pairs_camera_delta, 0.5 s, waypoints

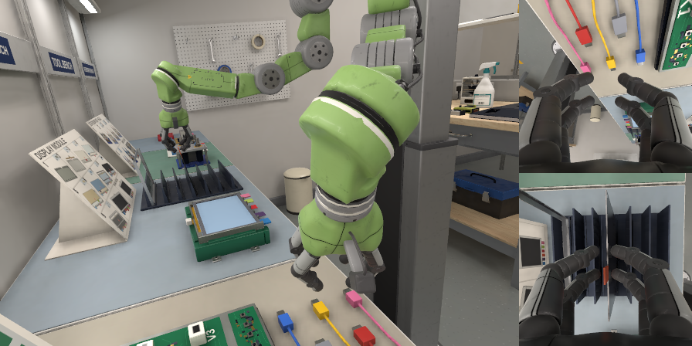R -287 -97 1083, -5 75 66, 95 -18 27, 15, tips 18 -16 147, 18 15 147, -18 16 147, -18 -16 147. L 102 137 434, 8 71 70, -100 10 2, 31, tips 18 23 146, 18 -23 146, -18 -23 146, -18 22 146. Base. Camera 371, -10 -95 -30

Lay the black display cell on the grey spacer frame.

R: position x=+1 y=+3 z=-1 rotation rx=+0.0 ry=+0.0 rz=+0.1 grip=-15 thumb thumb_x=+0 thumb_y=+10 thumb_z=+0 index index_x=+0 index_y=-11 index_z=+0 middle middle_x=+0 middle_y=-9 middle_z=+0 ring ring_x=+0 ring_y=+11 ring_z=+0 | L: position x=+0 y=+0 z=+0 grip=+1 thumb thumb_x=+0 thumb_y=+0 thumb_z=+0 index index_x=+0 index_y=+0 index_z=+0 middle middle_x=+0 middle_y=+0 middle_z=+0 ring ring_x=+0 ring_y=+0 ring_z=+0 | base forward=+0 left=+0 turn_left=+0.0
